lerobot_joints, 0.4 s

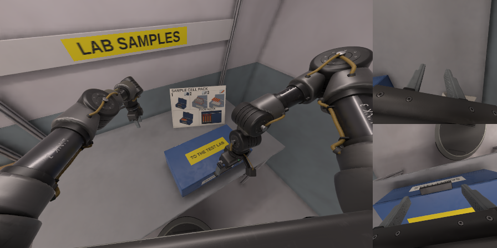R joints 103 29 -122 139 -65 -11 -8, 353 -221 1011, 0 0 -100, -38 93 0, 110. L joints 88 0 -140 24 -62 43 35, 701 238 973, 0 0 -100, 100 -2 0, 42. Torso joints 852. Base. Head -6 47. Camera 130 -8 1548, 68 -7 -73, -10 -100 0
{"right_j1.pos": 103.2, "right_j2.pos": 29.4, "right_j3.pos": -121.7, "right_j4.pos": 139.5, "right_j5.pos": -64.7, "right_j6.pos": -10.7, "right_j7.pos": -7.6, "right_grip.pos": 100, "left_j1.pos": 87.7, "left_j2.pos": -0.2, "left_j3.pos": -140.1, "left_j4.pos": 24.0, "left_j5.pos": -61.5, "left_j6.pos": 43.2, "left_j7.pos": 35.5, "left_grip.pos": 38, "t1.pos": 851.8, "forward.pos": 0.0, "left.pos": 0.0, "turn_left.pos": 0.0, "pan.pos": -5.6, "tilt.pos": 46.9}

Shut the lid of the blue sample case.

{"done": true}
